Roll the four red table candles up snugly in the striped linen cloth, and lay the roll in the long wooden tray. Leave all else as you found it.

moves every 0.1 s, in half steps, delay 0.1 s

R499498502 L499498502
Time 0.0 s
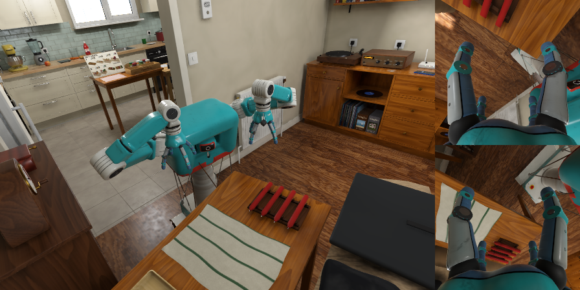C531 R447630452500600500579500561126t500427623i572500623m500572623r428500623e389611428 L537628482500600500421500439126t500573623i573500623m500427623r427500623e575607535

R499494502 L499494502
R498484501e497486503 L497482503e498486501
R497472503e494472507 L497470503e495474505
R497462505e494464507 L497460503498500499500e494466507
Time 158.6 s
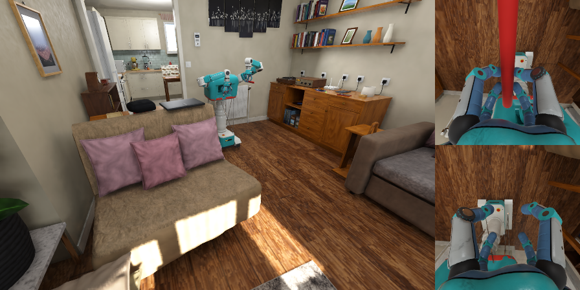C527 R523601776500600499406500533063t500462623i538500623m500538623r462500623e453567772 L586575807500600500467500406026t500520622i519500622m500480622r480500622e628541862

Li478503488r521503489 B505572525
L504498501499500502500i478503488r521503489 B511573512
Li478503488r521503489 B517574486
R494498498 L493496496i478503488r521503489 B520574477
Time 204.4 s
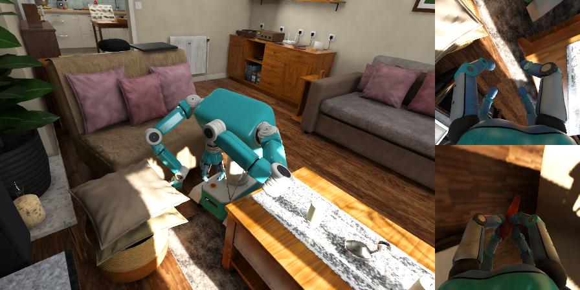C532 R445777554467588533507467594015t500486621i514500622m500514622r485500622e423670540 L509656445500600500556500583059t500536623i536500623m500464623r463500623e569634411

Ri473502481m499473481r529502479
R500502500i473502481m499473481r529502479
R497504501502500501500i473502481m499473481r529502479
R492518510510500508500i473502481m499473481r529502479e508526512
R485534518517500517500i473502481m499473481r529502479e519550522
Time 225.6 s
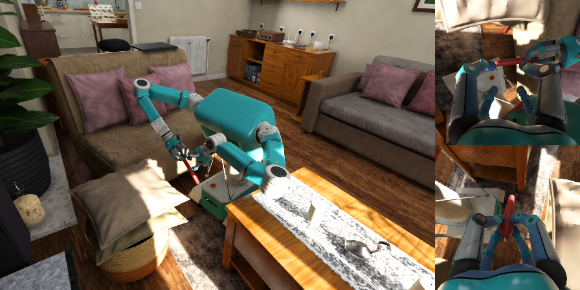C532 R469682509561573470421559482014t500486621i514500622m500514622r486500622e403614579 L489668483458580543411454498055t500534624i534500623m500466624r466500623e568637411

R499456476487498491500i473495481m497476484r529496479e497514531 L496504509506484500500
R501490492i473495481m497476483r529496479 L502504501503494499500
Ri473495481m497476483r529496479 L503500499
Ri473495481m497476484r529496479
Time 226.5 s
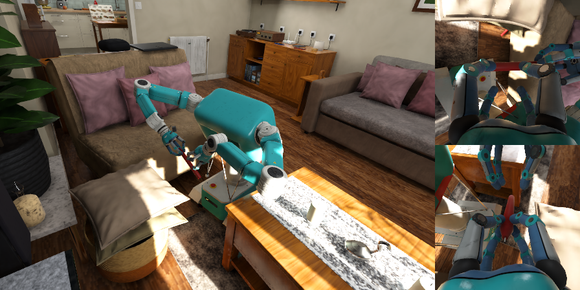C532 R469668501569562462428563472014t500486621i514500622m500514622r486500622e402614582 L487669486452578540412456481055t500534624i534500623m500466624r466500623e566637411

Ri473495481m497476484r529496479
Ri473495481m497476484r529496479
Ri473495481m497476484r529496479 L501502498
Ri473495481m497476484r529496479 L492514510499496502500
Ri473495481m497476484r529496480 L482532525499490502500e432512515
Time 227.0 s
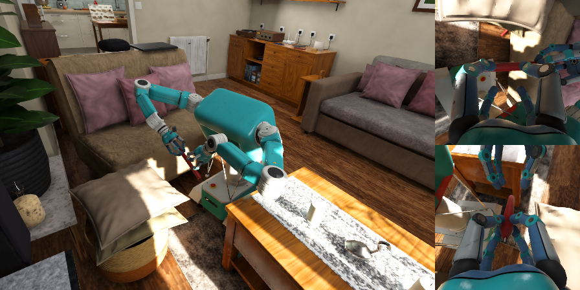C532 R469668501569562462428563472014t500486621i514500622m500514622r486500622e402614582 L487669486452578540412456480055t500534624i534500623m500466624r466500623e566638411

Ri473495481m497476484r529496480 L478540530499490502500
Ri473495481m497476484r529496480 L477540527499494502500t500497500i498500500m500503500r502500500
Ri473495481m497476484r529496480 L481534521500496500500t500489500i490500500m500511500r510500500
Ri473495481m497476484r529496480 L487524512t500487500i488500500m500513500r512500500
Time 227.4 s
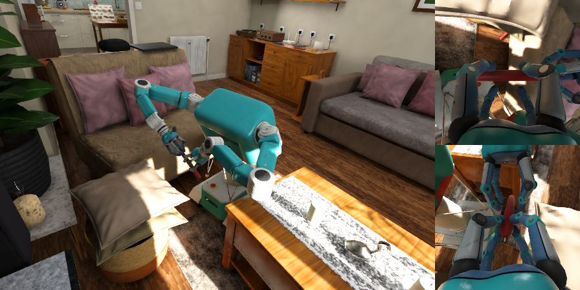C532 R469668501569562462428563472014t500486621i514500622m500514622r486500622e402614582 L482677492449578537414455475052t500532624i533500623m500467624r467500623e557643413

Ri473495481m497476484r529495480 L492514503t500494500i488500500m500511500r512500500
Ri473495481m497476484r529495480 Lt500495500i495500500r506500500
Ri473495481m497476484r529495480 Lt500497499i498500499m500504499r503500499
Ri473495481m497476484r529495480 Lt500492497i491500496m500510495r509500496
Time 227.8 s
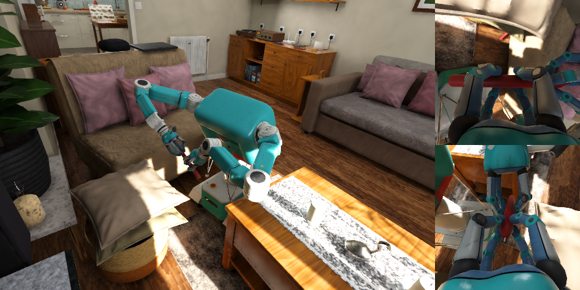C532 R469668501569562462428563472014t500486621i514500622m500514622r486500622e402614582 L480680493449578536414456475030t500522624i522500623m500478624r478500624e553645415

Ri473495481m497476484r529495480 Lt500491496i488500495m500513494r512500495
Ri473495481m498476484r529495480 Lt500491496r511500495
Ri473495481m498476484r529495480 Lr510500495
R502502501500500500500i473495481m498476484r529495479 Li494500497m500507497r508500496
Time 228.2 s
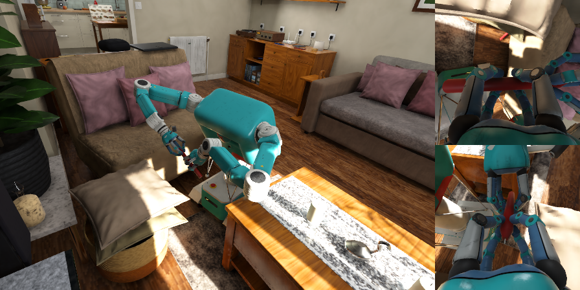C532 R469668501569561461428563472014t500486621i514500622m500514622r486500622e402615582 L480680493449578536414455475019t500517622i516500621m500485621r483500621e553645415

R502502501t499518489i473495481m498475484r529495479 Li497500500m500504499r506500498
Rt500517490i475498483m498477485r527498481 Lt500496499i499500500m500502500r505500499
Rt500508496i488498494m499489494r513498493 Li500501500r504500499
Rt500499500i500500501m500501500r500500501 Lt500498500i502501501m499500500r503501499
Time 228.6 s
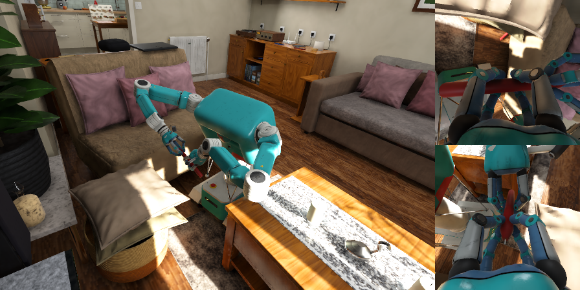C532 R469668501569561461428564472014t500486621i514500622m500514622r486500622e402615582 L480680493449578536414456475016t500516621i514500620m500486621r484500621e553645415

Rt500498500i501500500m500502500r498500500 Lt500499500i503501502m499498501r501501500
Rt500498500i502500500m500503500r498500500 Lt500499500i504501501m499497501r499501500
Rt500497500i503500499m500503500r497500499 Lt500501500
Rt500489501i512500500m500511500r489500500 Li502500500r498500500
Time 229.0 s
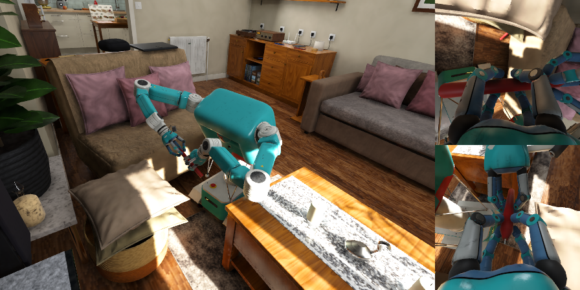C532 R469668502569561461428563472020t500483621i516500623m500517623r483500623e402615582 L480680493449578536414455475018t500516622i517500622m500485622r483500622e554645415

Rt500483501i518500500m500516500r483500500 Li502500501
Rt500487501m500514500 Lr499500501
Rm500509500 Lt500502501m500498501
Lt500500501
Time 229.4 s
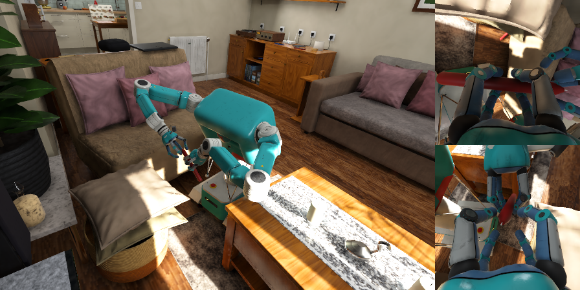C532 R469668502569561461428563472050t500467623i532500623m500531623r468500623e402615582 L480680493449578536414455475021t500517622i519500623m500483622r481500622e554645415

Rt500499500m500502500 Lt500503501m500497501r499500501
hold
Lt500502500
hold
